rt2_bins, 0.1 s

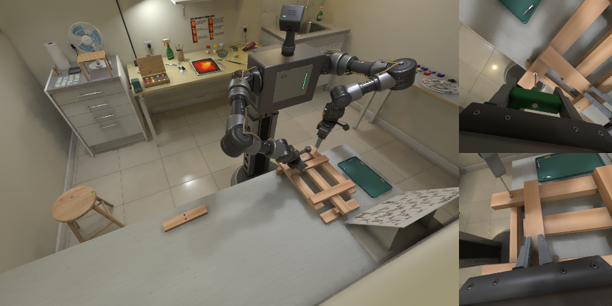R 408 -53 106, -5 65 -76, 100 9 1, 12. L 346 102 171, -2 0 -100, 44 -90 -1, 75. Base. Camera 921 -689 975, -64 26 -73, 40 92 -2

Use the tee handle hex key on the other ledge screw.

0 128 128 128 128 128 128 228 128 128 128 128 128 147 105 128 128 128
